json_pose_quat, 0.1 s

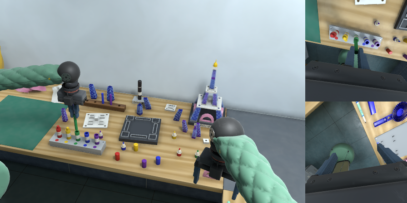R 537 -442 1049, 0 0 -100, 0 -100 0, 110. L 676 235 975, 0 0 -100, 27 -96 0, 11. Base. Camera -110 -560 1767, 74 39 -55, 48 -87 3
{"right": {"position": [0.537, -0.442, 1.049], "rotation": [0.001, -1.000, 0.000, 0.001], "gripper": 0.110}, "left": {"position": [0.676, 0.235, 0.975], "rotation": [0.002, -0.990, -0.139, 0.000], "gripper": 0.011}, "base": [0.000, 0.000, 0.000]}

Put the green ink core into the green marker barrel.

{"right": {"position": [0.536, -0.442, 1.049]}, "left": {"position": [0.676, 0.234, 0.972], "rotation": [0.001, -0.990, -0.138, -0.001], "gripper": 0.000}}
